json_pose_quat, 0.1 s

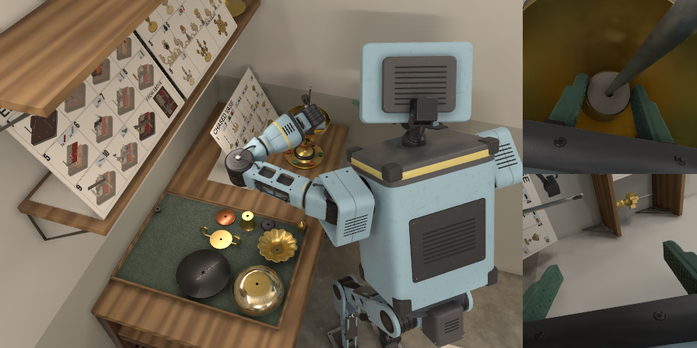R 477 -34 341, 62 70 34, -23 -25 94, 110. L 549 141 163, 59 -21 -78, -34 -94 0, 47. Base. Camera -591 700 1274, 64 -21 -74, -32 -95 -1
{"right": {"position": [0.477, -0.034, 0.341], "rotation": [0.291, 0.204, 0.537, 0.765], "gripper": 0.110}, "left": {"position": [0.549, 0.141, 0.163], "rotation": [0.055, 0.928, -0.162, 0.330], "gripper": 0.047}, "base": [0.000, 0.000, 0.000]}

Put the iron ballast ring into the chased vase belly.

{"left": {"position": [0.549, 0.141, 0.164], "rotation": [0.055, 0.928, -0.162, 0.331], "gripper": 0.038}}
